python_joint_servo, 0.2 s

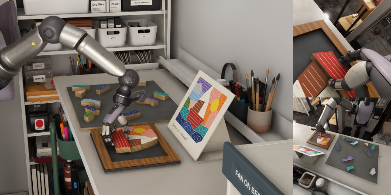R joints 136 24 -16 80 -29 -70 161, 442 -437 37, 24 -14 -96, -96 -18 -21, 40, tips 13 12 104, 20 65 105, 5 64 105, -9 37 47. Torso joints 770. Base. Camera 120 -1856 675, 27 91 -32, 96 -28 0
arm.servo_j([2.378, 0.411, -0.280, 1.392, -0.501, -1.221, 2.813])
arm.gripper.move(0.040)
arm.move_thumb(0.013, 0.012, 0.104)
arm.move_index(0.020, 0.065, 0.105)
arm.move_middle(0.005, 0.064, 0.105)
arm.move_ring(-0.009, 0.037, 0.047)
torso.move(0.770)
base.move(0.000, 0.000, 0.000)

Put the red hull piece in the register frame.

arm.servo_j([2.378, 0.412, -0.281, 1.392, -0.501, -1.220, 2.812])
arm.gripper.move(0.043)
arm.move_thumb(0.013, 0.010, 0.105)
arm.move_index(0.020, 0.067, 0.105)
arm.move_middle(0.005, 0.066, 0.105)
